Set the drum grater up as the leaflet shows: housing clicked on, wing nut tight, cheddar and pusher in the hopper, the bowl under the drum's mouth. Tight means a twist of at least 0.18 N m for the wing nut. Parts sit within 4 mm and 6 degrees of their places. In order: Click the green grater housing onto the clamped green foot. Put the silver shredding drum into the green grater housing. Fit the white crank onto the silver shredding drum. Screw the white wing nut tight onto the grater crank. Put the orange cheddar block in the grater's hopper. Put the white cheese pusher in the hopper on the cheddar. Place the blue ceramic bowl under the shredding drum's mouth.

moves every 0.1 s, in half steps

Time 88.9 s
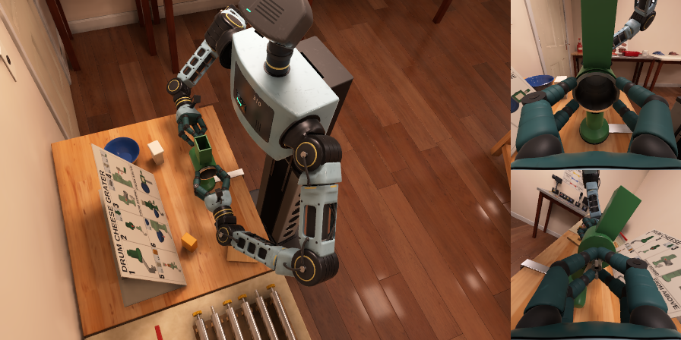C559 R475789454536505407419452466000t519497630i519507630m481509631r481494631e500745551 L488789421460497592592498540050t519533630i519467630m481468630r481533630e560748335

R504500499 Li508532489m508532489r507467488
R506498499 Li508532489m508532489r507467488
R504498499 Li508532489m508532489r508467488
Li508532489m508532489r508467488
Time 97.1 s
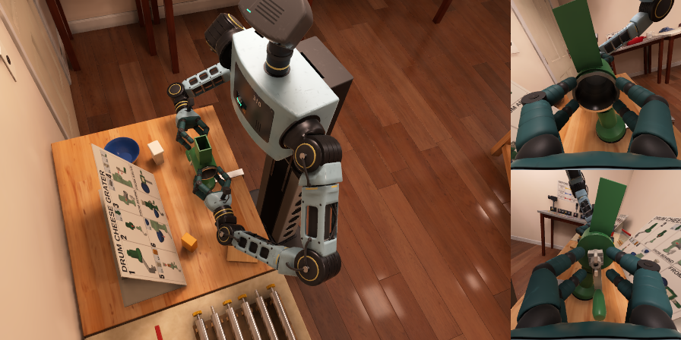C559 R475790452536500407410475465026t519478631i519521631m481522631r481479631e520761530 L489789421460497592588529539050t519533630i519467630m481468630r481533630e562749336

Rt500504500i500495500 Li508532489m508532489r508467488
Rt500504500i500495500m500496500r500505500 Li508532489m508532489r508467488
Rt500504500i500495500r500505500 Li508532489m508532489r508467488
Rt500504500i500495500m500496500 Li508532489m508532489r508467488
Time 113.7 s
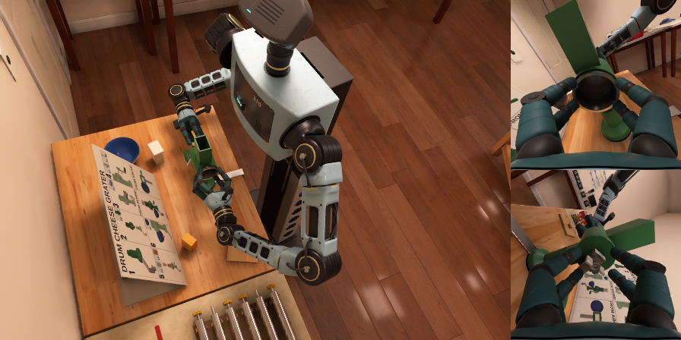C559 R476790451537500407478403492038t519473631i519527631m481527631r481473631e524764523 L489790421460497592587529539050t519533630i519467630m481468630r481533630e562750337

R500500502456500614500 L501500504542500397500i509532489m510532489r508467489
R500500500469500577500 L500500502528500430500i509532489m510532489r508467489
Li509532489m510532489r508467489
R500500502 Li509532489m510532489r508467489
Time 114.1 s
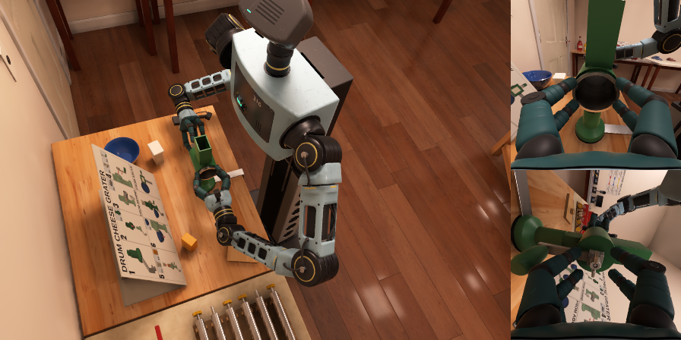C559 R476790451537500407518402507038t519473631i519527631m481527631r481473631e525765520 L488789421459498591591490540050t519533630i519467630m481468630r481533630e559748335

Li509532489m510532489r508467489
Li509532489m510532489r508467489
L501500504500500500500i509532489m510532489r508467489
Li509532489m510532489r508467489
Li509532489m510532489r508467489
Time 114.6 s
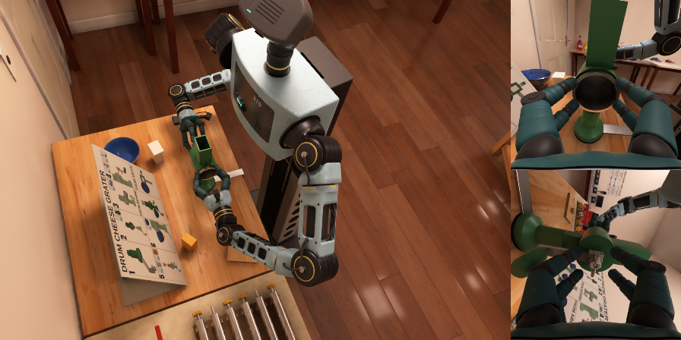C559 R476791451537500407520402508038t519473631i519527631m481527631r481473631e525765520 L488789421459498591591488540050t519533630i519467630m481468630r481533630e559748335

R500500502507500482500 Li509532489m510532489r508467489
R499500504518500456500 Li509532489m510532489r508467489
R499502504521500447500 Li509532489m510532489r508467489
R499500504517500458500 Li509532489m510532489r508467489
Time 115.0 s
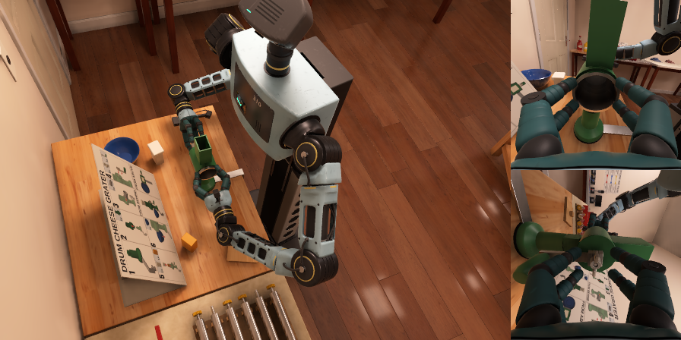C559 R476790451537500407505400502038t519473631i519527631m481527631r481473631e525765521 L488789421459498591591488540050t519533630i519467630m481468630r481533630e559748335

Li509532489m510532489r508467489
Li509532489m510532489r508467489
Li510532489m510532489r508467489
Li510532489m510532489r508467489
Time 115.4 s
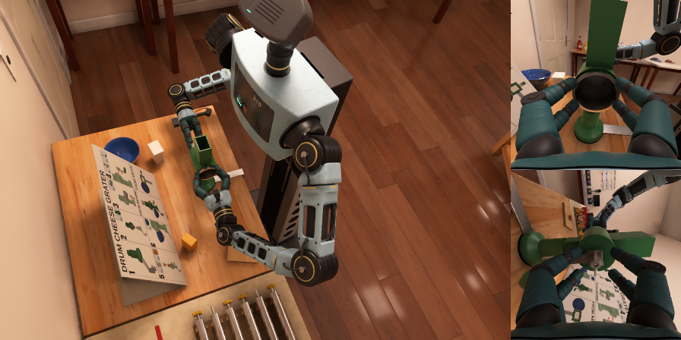C559 R476790451537500407495400498038t519473631i519527631m481527631r481473631e524764522 L488789421459498591591488540050t519533630i519467630m481468630r481533630e559748335

Rr500502500 Li510532489m510532489r508467489
Rt500504501i500496501m500496501r500506500 Li510532489m510532489r508467489
Li510532489m510532489r508467489
Rt500505500i500496500m500496500r500506499 Li510532489m510532489r508467489
Rt500506500i500495500m500495500r500506500 Li510532489m510532489r508467489
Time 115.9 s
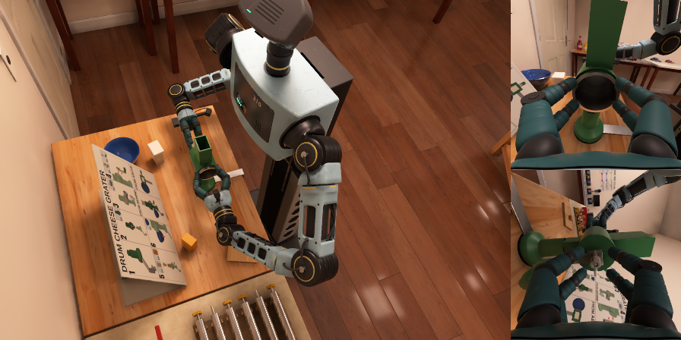C559 R476790451537500407495400498030t519478631i519524631m481523631r481479631e524764522 L488789421459498591591488540050t519533630i519467630m481468630r481533630e559748335

Rt500506500i500495500m500494500r500505500 Li510532489m510532489r508467489
Rt500506500i500495500r500505500 Li510532489m510532489r508467489
Rt500506500i500495500m500495500r500505500 Li510532489m510532489r508467489
Rt500506500i500495500m500494500r500505500 Li510532489m510532489r508467489
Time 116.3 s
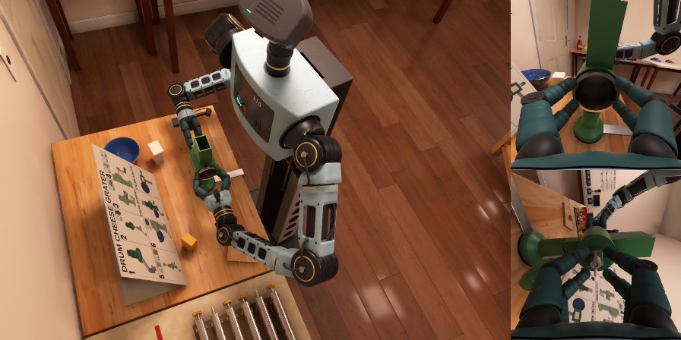C559 R476790451537500407495400498017t519485631i519518631m481517631r481484631e524764522 L488789421459498591591488540050t519533630i519467630m481468630r481533630e559748335

Rt500506500i500495500m500494500r500505500 Li510532489m510532489r508467489
Rt500506500i500495500m500494500r500505500 Li510532489m510532489r508467489
Rt500506500i500495500m500494500r500505500 Li510532489m510532489r508467489
Rt500506500i500495500m500494500r500505500 Li510532489m510532489r508467489
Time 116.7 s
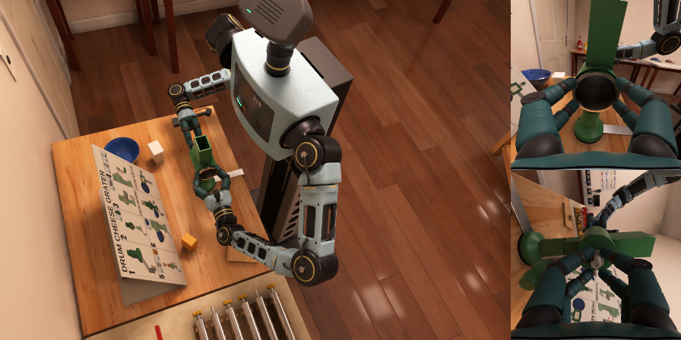C559 R476790451537500407495400498005t519491632i519513631m481511631r481490631e524764522 L488789421459498591591488540050t519533630i519467630m481468630r481533630e559748335

Rt500500499i500495500m500494500r500505500 Li510532489m510532489r508467489
Ri500495500m500499500r500505500 Li510532489m510532489r508467489
R502500502507500480500t500504499i500498499m500497499r500502499 Li510532489m510532489r508467489
R502500502521500447500t500514495i500487494m500486493r500515493 Li510532489m510532489r508467489
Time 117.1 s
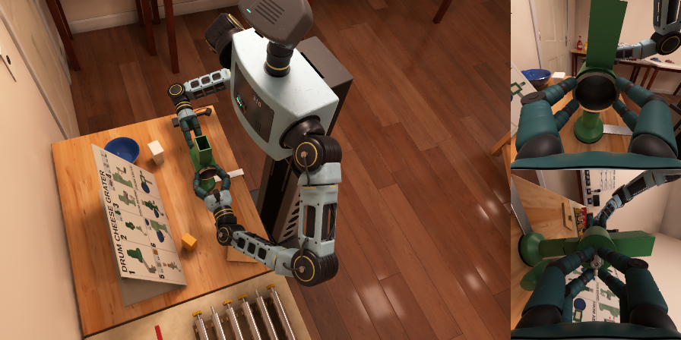C559 R476790452537500407491400497002t519491632i519510631m481509632r481491632e524764522 L488789421459498591591488540050t519533630i519467630m481468630r481533630e559748335

R502500502534500410500t500521490i500477486m500474484r500526484 Li510532489m510532489r508467489
R500500502547500379500t499524486i500470480m500467477r500531478 Li510532489m510532489r508467489
R500500502554500362500t499522487i500469480m500468478r500530479 Li510532489m510532489r508467489
R498498502558500351500i500470480m500469479 Li510532489m510532489r508467489
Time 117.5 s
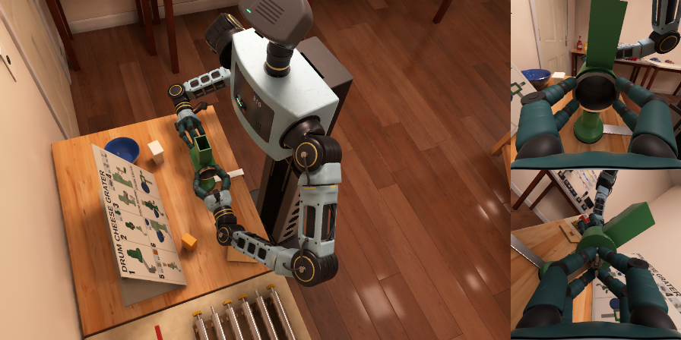C559 R476790451537499407437426476000t519494631i519509631m481507631r481493630e523763525 L488789421459498591591488540050t519533630i519467630m481468630r481533630e559748335

R500498502561500346500 Li510532489m510532489r508467489
R500500502561500346500r500529480 Li510532489m510532489r508467489
R501500504558500353500 Li510532489m510532489r508467489
R501500504552500364500 Li510532489m510532489r508467489
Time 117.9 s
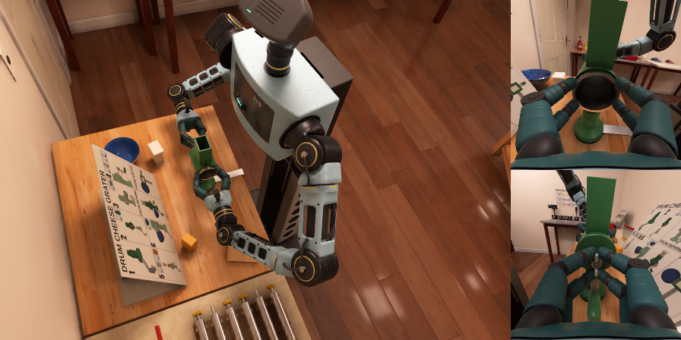C559 R475790451536500407407502464000t519494631i519509631m481507631r481493630e519761531 L488789421459498591591487540050t519533630i519467630m481468630r481533630e559748335

R500500502547500381500 Li510532489m510532489r508467489
R498500502542500395500 Li510532489m510532489r508467489
R500498502537500406500t500519490i500474484m500473483r500525484 Li510532489m510532489r508467489
R500498502535502412500t500517491i500477487m500476486r500522487 Li510532489m510532489r508467489
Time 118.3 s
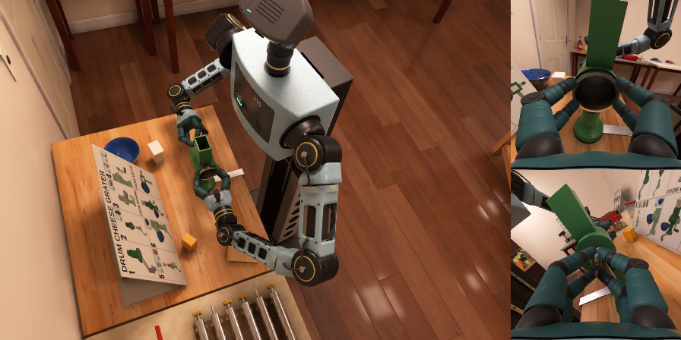C559 R475791451536500407424558470000t519494631i519509631m481508631r481494630e516759535 L488789421459498591591487540050t519533630i519467630m481468630r481533630e559748335

R500500502535502414500t500519489i500474484m500473483r500525484 Li510532489m510532489r508467489
R498500502535502414500t500521488i500472482m500469480r500527482 Li510532489m510532489r508467489
R498500502535500414500t500522487i500471481m500468479r500528482 Li510532489m510532489r508467489
R498500502533500415500 Li510532489m510532489r508467489
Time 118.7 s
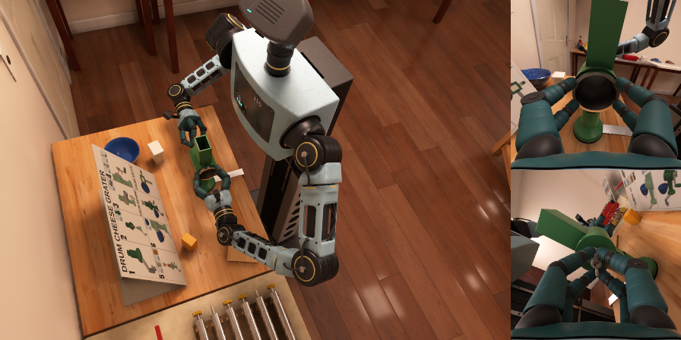C559 R475791451536500407457589484000t519493631i519507630m481509631r481495630e513757539 L488789421459498591590487540050t519533630i519467630m481468630r481533630e559748335

R498500502528500430500r500527482e475484521 Li510532489m510532489r508467489
R498500502518500452500i500473482 Li510532489m510532489r508467489
Li510532489m510532489r508467489
Rt499523487m500470481 Li510532489m510532489r508467489
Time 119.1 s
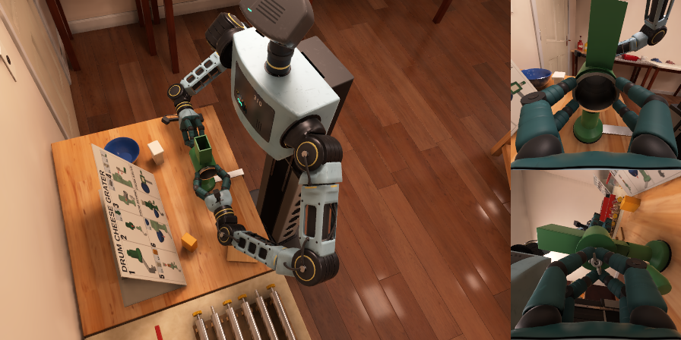C559 R475791451536500407481598492000t519493631i519505629m481508631r481499628e511755541 L488789421459498591590487541050t519533630i519467630m481468630r481533630e559747335

L498500502i510532489m510532489r508467489
Rm500469479r500523483 Li510532489m510532489r508467489
R496502501502502500500t500523487i500476484m500469480r500522484 Li510532489m510532489r508467489
R496502501496502513500t500512494i500488493m500484492r500511493 Li510532489m510532489r508467489
R496502501486502535500t501500500i500501500m500500499r500499500 Li510532489m510532489r508467489
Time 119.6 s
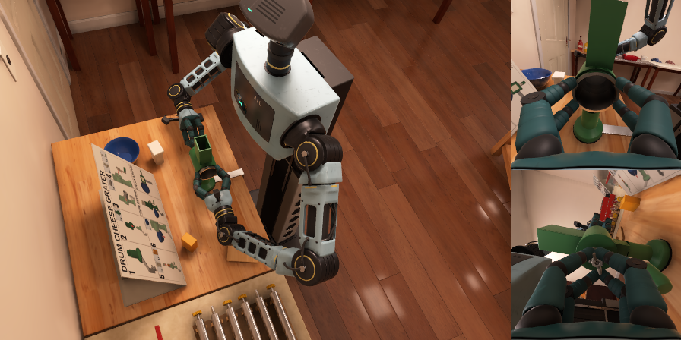C559 R475791451536500407481598492000t518492632i519505629m481509632r481499628e510755541 L488789421459498591590487541050t519533630i519467630m481468630r481533630e559747335

R496502501483502542500t500498500i500502500m500502500r500497500 Li510532489m510532489r508467489
Rt500496500i500504500m500504500r500496500 Li510532489m510532489r508467489
R493500505493500520500t500489499i500512500m500512500r500488501 Li510532489m510532489r508467489
R491500516t500482498i500526500m500523498r500474501 Li510532489m510532489r508467489
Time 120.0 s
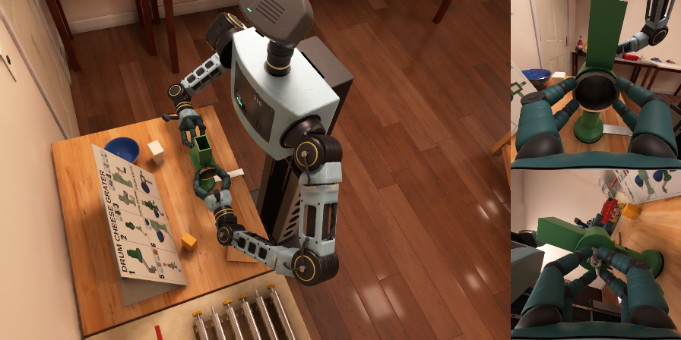C559 R474791451536500407464592486008t519487632i519511630m481514632r481493629e512756540 L488789421459498591591488541050t519533630i519467630m481468630r481533630e559747335

R491500526t500481499i500520501r500473501 Li510532489m510532489r508467489
R490500532t500489500i500513501m500512499r500482501 Li510532489m510532489r508467489
R491500528m500503500r500493501 Li510532489m510532489r508467489
Li510532489m510532489r508467489
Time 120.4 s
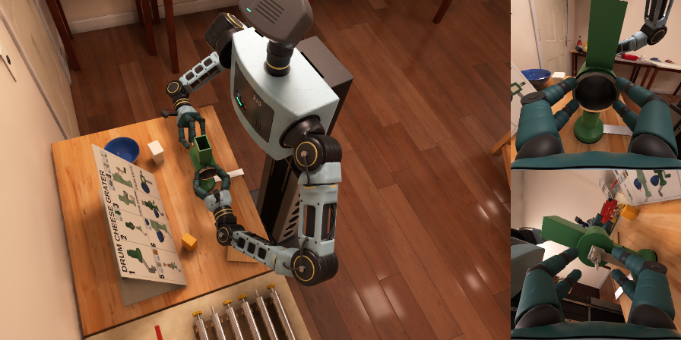C559 R473791455536500407463592486044t519470631i519530631m481532631r481470631e512755541 L488789421459498591591488540050t519533630i519467630m481468630r481533630e559747335

Li510532489m510532489r508467489
Rm500499500 Li510532489m510532489r508467489
Li510532489m510532489r508467489
Li510532489m510532489r508467489
Rt500499500i500501500m500501500r500499500 Lt499480495i508532490m508532489r506468489
R498500509t500492500i500508500m500508500r500492500 Lt499491499i503515497m503515497r503484497
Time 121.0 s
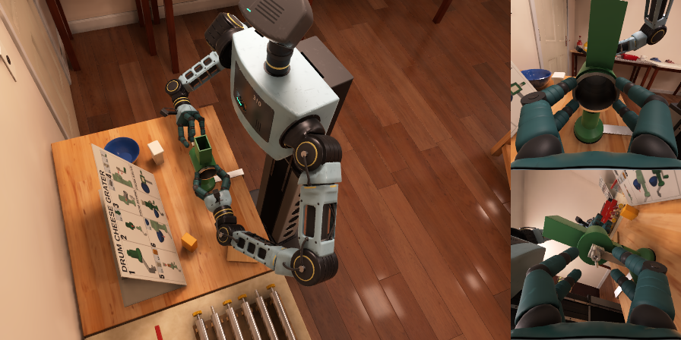C559 R472791456536500407463592486045t519469631i519530631m481531631r481469631e511755541 L488789421459498591591488540050t519533630i519467630m481468630r481533630e559747335

R493500520 Lt500501500i500499500m500499500r500501500
R482498534505498507500t500494500m500506500 Lt500502500i500498500m500498500r500502500
R472496544512494520500 Lt500504500i500496500m500496500r500504500
R458492536523484538500 L504498497t500511500i500489500m500488500r500511500
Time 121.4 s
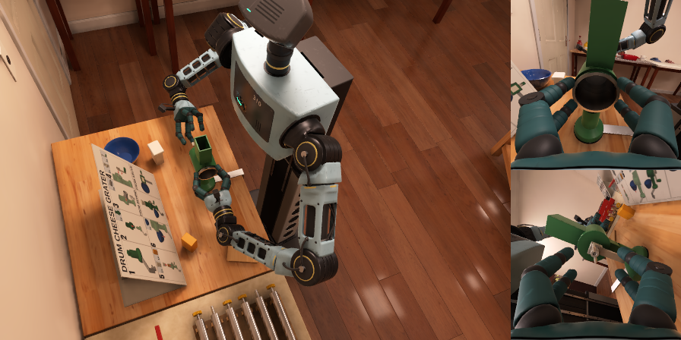C559 R470791461537505407458590488059t519462631i519538631m481537631r481462631e510753543 L488789421459498591591488540057t519537630i519464630m481464630r481536630e559747335

R448490518535474559500 L508498488t500514500i500486500m500485500r500514500
R444488492543462577500 L512498467496500503500i500490500m500489500r500511500
R442488470547452591500 L518498446493500505500t500504500i500495500m500495500r500505500
R439490456548444597500 L517494430477504519500i500499501m500500501
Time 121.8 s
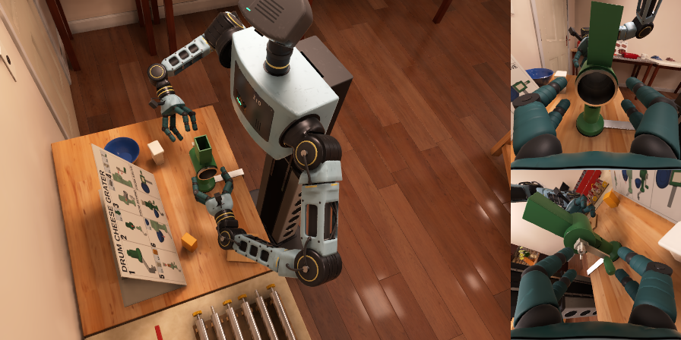C559 R461790460546541421428569494060t519462631i519538631m481537631r481462631e499750548 L490789416459500591591490540080t519549630i519453630m481452631r481547630e561745334

R440492450547438601500 L510490425456506535500
R440496452549436599500 L501488427433514553500t499499501
R439498458548436597500 L489486431413522569500
R440500471554438592500e354480448 L482490436400532577500
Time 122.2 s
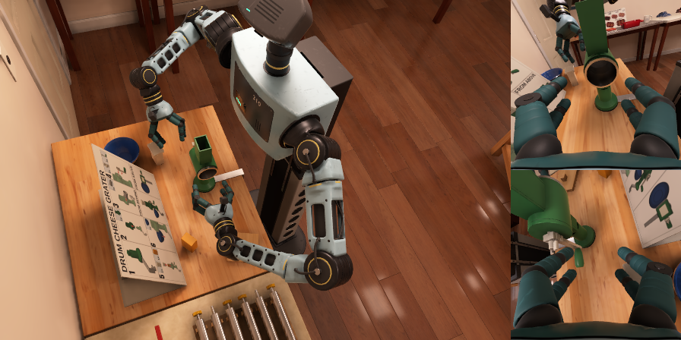C559 R453791453537580452407530478060t519462631i519538631m481538631r481462631e474745547 L490788406463521591591527531079t518548631i519453631m481453632r481547630e565736329

R440504483557440587500e383508426 L477496439395542582500
R444506492561444578500 L475502440395552580500
R447508498564448570500 L473506440394564577500
R457506500559456556500 L473508440397574570500
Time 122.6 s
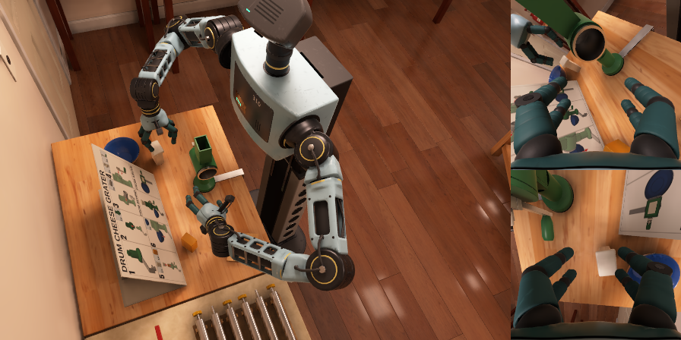C559 R445793452513598484410505458060t519462631i519538631m481537631r481462631e458747535 L488790398470550581575565488078t518547631i519453631m481453632r481547630e564727326

R468504502550466542500 L470508438398584562500
R480502502536478528500e465512441 L470506438402592555500r500500501
L468504439405600546500
L471504440407606536500e411470500
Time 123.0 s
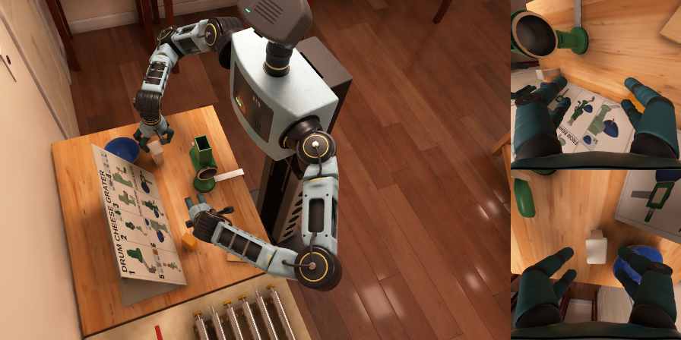C559 R440794453495600507417500445060t519462631i519538631m481538631r481462631e452750525 L483793386483582555527558423078t518547631i519453631m481453632r481548631e556722324

L471508442411612527500e403468504
L471514442415616516500
L474522446422616506500
L477524453435602498500
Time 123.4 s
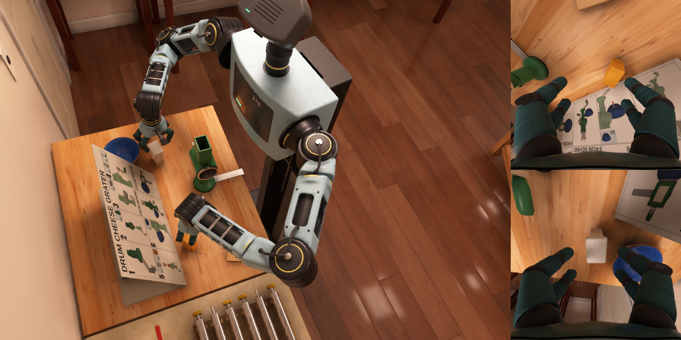C559 R440794453494600508417500444060t519462631i519538631m481538631r481462631e451750524 L478795375497598521469519407078t518547631i519453631m481453632r481547631e541718325

L483522464448582493500
L490516477466556494500
L498510488481532495500
hold
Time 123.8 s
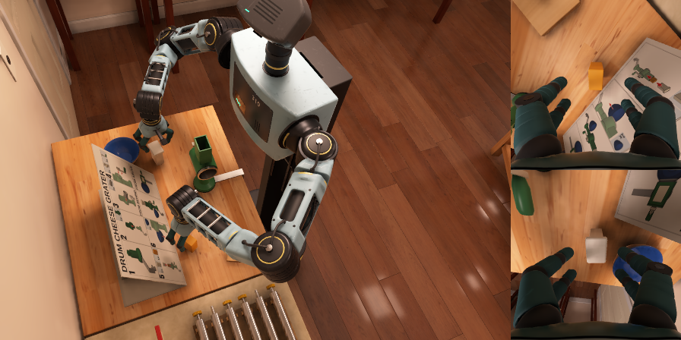C559 R440794453494600508417500444060t519462631i519538631m481537631r481462631e451750524 L476797371504600503443504418078t518547631i519453631m481453632r481547631e532716328

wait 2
L502500500
hold
L502508502t500489500i500511500m500510500r500489500
L503520504498498500500
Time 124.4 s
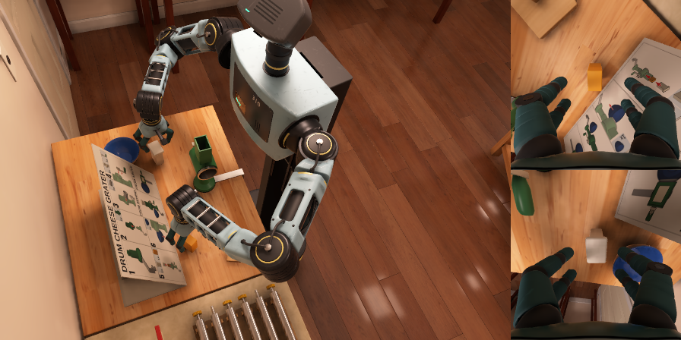C559 R440794453494600508417500444060t519462631i519538631m481538631r481462631e451750524 L476798371504600502442504419075t518546632i519454631m481454632r481546632e531717328

L505540503t500489500i500511500m500510500r500489500
L505560503t500500499i500502499m500501499r500499499
L505564503t500492498i500512498m500512498r500488498
L502554502500500500500t500497500i500504500m500505500r500496500
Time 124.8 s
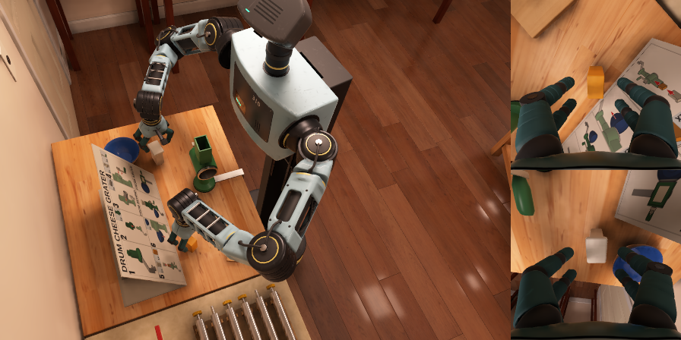C559 R440794453494600508417500444060t519462631i519538631m481537631r481462631e451750524 L476805371504600501442503418056t518537631i519464631m481463631r481537631e529720329

L502536502t500491500i500512499m500512499r500488499e487512508
Lt500500501i500499501m500499501r500501501
Lm500498500r500502500
hold
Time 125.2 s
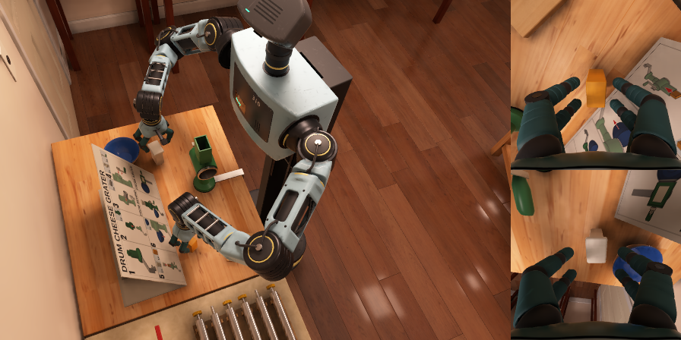C559 R440794453494600508417500444060t519462631i519538631m481537631r481462631e451750524 L476810371505600501442503418046t518531631i519470631m481469631r481531631e528722330

L502500500
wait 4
L504500499
hold
hold
L502498500
hold
hold
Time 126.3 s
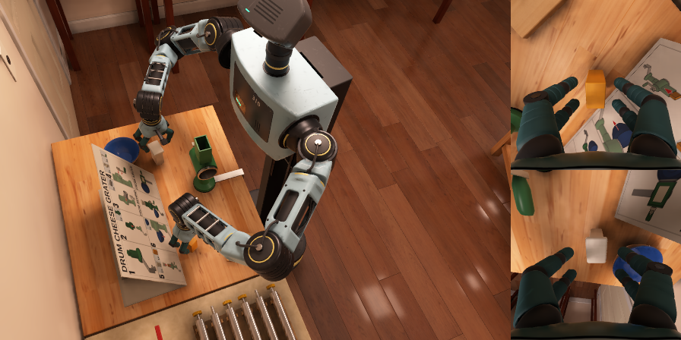C559 R440794453494600508417500444060t519462631i519538631m481538631r481462631e451750524 L476810371504600501442503418049t518533631i519467631m481467631r481533631e528722330

Lt500493500i500507500m500507500r500493500
Lt500488500i500512500m500512500r500488500
Lt500488500i500513500m500512500r500488500
Lt500488500i500513500m500512500r500488500
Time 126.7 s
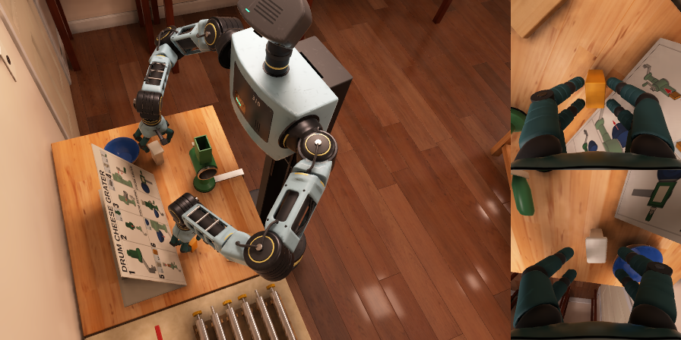C559 R440794453494600508417500444060t519462631i519538631m481537631r481462631e451750524 L476810371504600501442503418027t518521631i519478632m481477631r481523631e528721330

Lt500494500i500506500m500505500r500495500
Lt500499499i500501499m500505500r500495500
Lt500495498i500508497m500506498r500495498
Lt500490496i500516494m500513495r500488496
L502494500t500485495i500522492m500520492r500481493
L502484500i500522491m500520492r500481492
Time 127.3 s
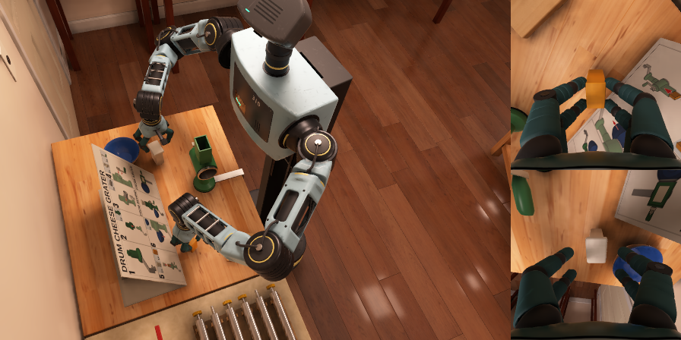C559 R440794453494600508417500444060t519462631i519538631m481537631r481462631e451750524 L476810371504600501442503418022t518519631i519480631m481481631r481520631e528721330

L502464502
L502450502
L500446502r500482493
L502452502
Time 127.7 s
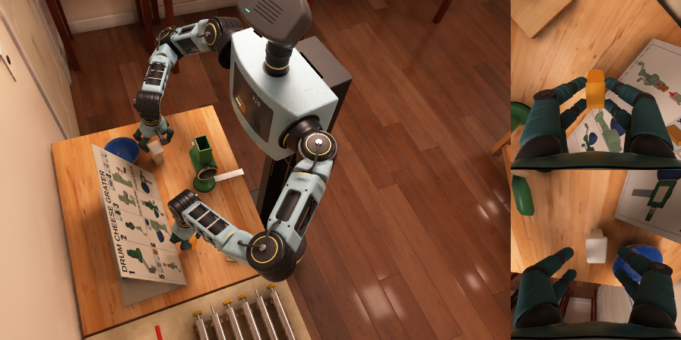C559 R440794453494600508417500444060t519462631i519538631m481537631r481462631e451750524 L476804371504600501442503418022t518519631i519480631m481481631r481519631e530719329

L502466502
hold
hold
hold
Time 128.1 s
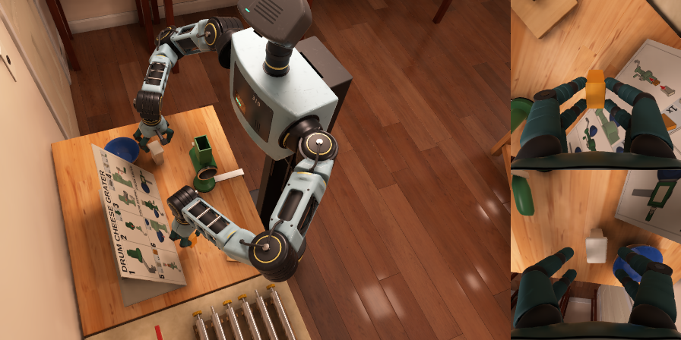C559 R440794453494600508417500444060t519462631i519538631m481537631r481462631e451750524 L476800371504600501442503418022t518519631i519480631m481481631r481519631e530717329

hold
L501482508500502500500
L504460520500506500500
L505422538500510500500
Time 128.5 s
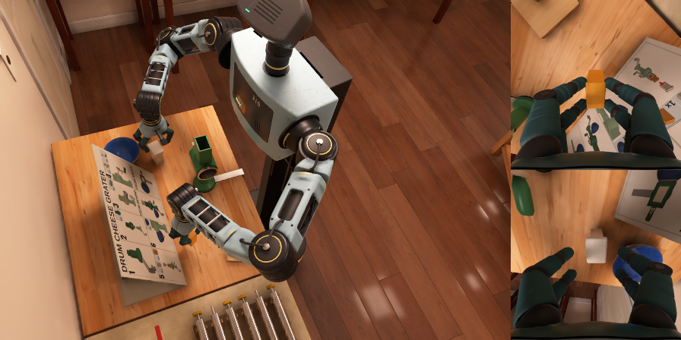C559 R440794453494600508417500444060t519462631i519538631m481537631r481462631e451750524 L476797372504600501441503419022t518519631i519480631m481481631r481519631e530716329

L508390555500516500500
L510364573500520500500e473442507
L512350587500524498500e464432515
L514348599500528498500e452428525
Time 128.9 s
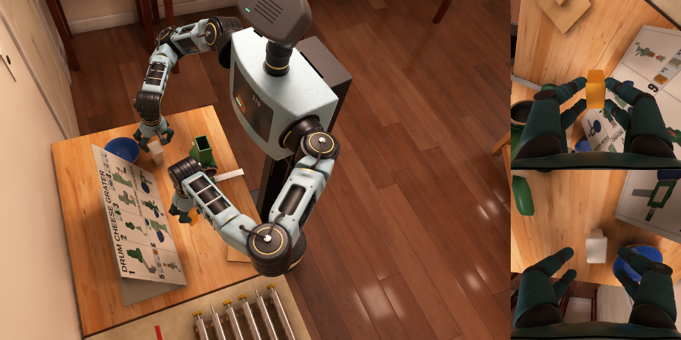C559 R440794453494600508417500444060t519462631i519538631m481538631r481462631e451750524 L477777383504600501433503425022t518519631i519480631m481481631r481519631e528709329

L516350611500532498500
L518356619500534498500
L519362627502536498500
L520372632502538498500
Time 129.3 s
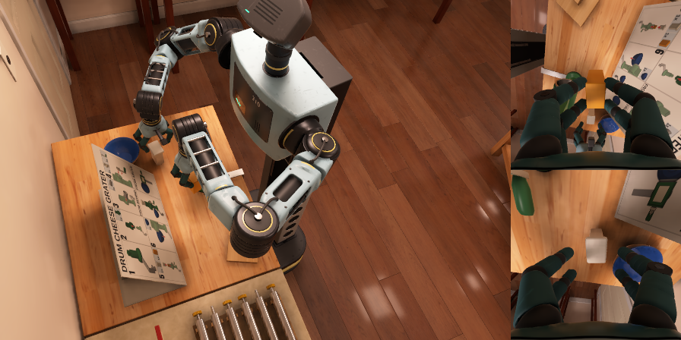C559 R440794453494600508417500444060t519462631i519538631m481537631r481462631e451751524 L479755400504600499421503438022t518519631i519480631m481481631r481519631e518698336

L522384638502540500500
L522410642502542500500
L524438640502540500500
L520474618502534500500
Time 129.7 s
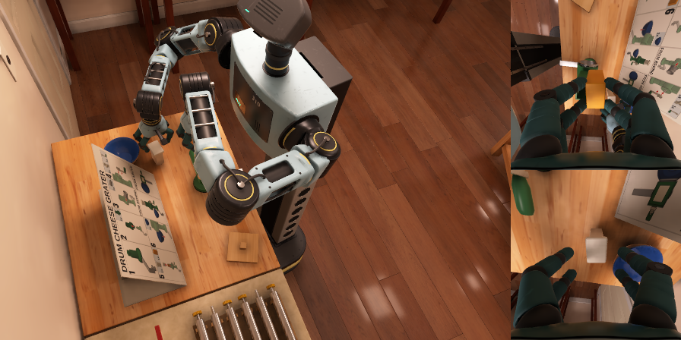C559 R440794453494600508417500444060t519462631i519538631m481537631r481462631e451751524 L481742421504600498410503456022t518519631i519480631m481481631r481519631e506690349

L514502589502526500500
L510518555
L507522527
L506516509
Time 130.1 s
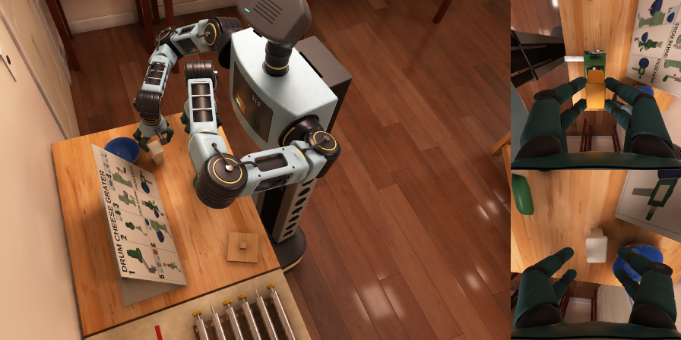C559 R440794453494600508417500444060t519462631i519538631m481537631r481462631e451751524 L482744430504600498407503464022t518519631i519480631m481481631r481519631e500690358

L505510503
hold
hold
hold
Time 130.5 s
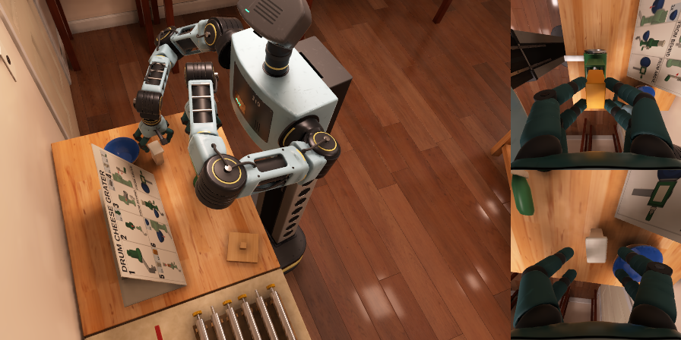C559 R440794453494600508417500444060t519462631i519538631m481537631r481462631e451751524 L482745430504600499407503464022t518519631i519480631m481481631r481519631e500690358

hold
hold
hold
L504498497
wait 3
L506500499
L508500499
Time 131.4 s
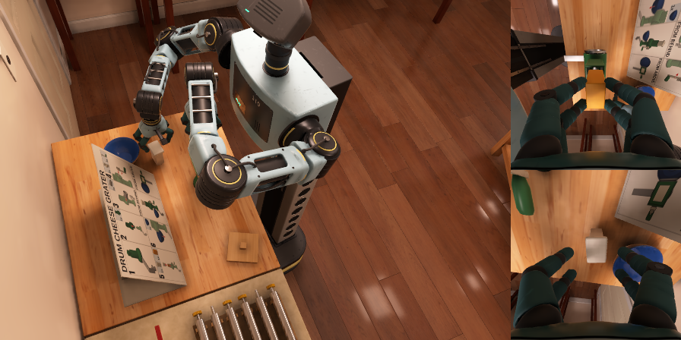C559 R440794453494600508417500444060t519462631i519538631m481537631r481462631e451751524 L482745430504600499407504464022t518519631i519480631m481481631r481519631e500690358

L508506499
L506512499
L504520499
L504522499
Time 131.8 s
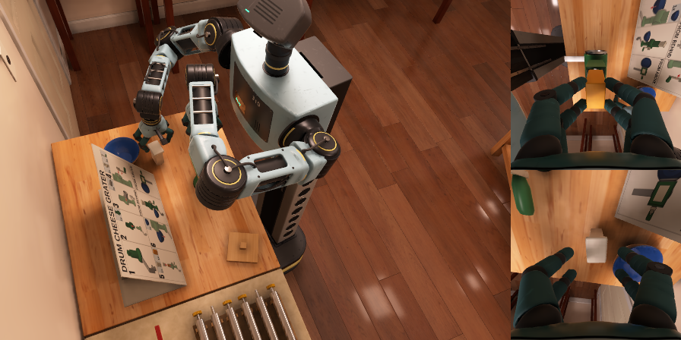C559 R440794453494600508417500444060t519462631i519538631m481537631r481462631e451751524 L482746430504600499407504464022t518519631i519480631m481481631r481519631e500691358

hold
L504510499
hold
hold
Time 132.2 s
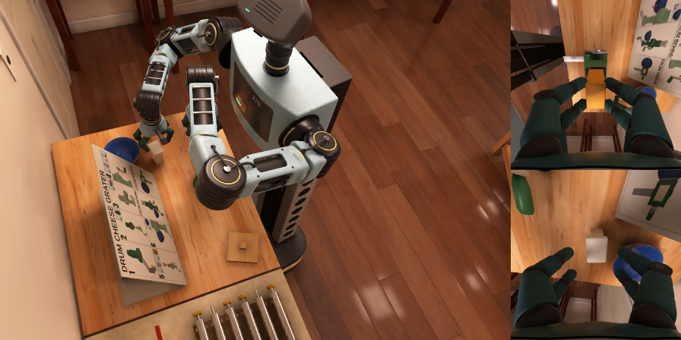C559 R440794453494600508417500444060t519462631i519538631m481537631r481462631e451751524 L482748430504600499407503464021t518519631i519481631m481481631r481519631e499691358

hold
L504502497
L504496497
L504488497
L504484497
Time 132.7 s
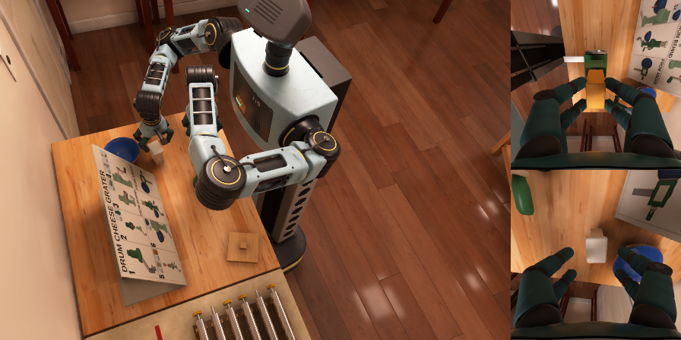C559 R440794453494600508417500444060t519462631i519538631m481537631r481462631e451751524 L482747430504600498407503464022t518519631i519481631m481481631r481519631e500691358

L504484499
hold
hold
hold
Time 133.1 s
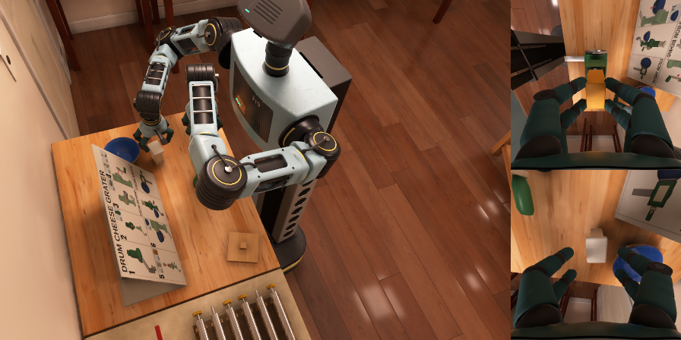C559 R440794453494600508417500444060t519462631i519538631m481538631r481462631e451751524 L482746430504600499407503464022t518519631i519481631m481481631r481519631e500690358

hold
L502498500
L502500502i500520493m500520492
L502504502
L502510502
L504518501
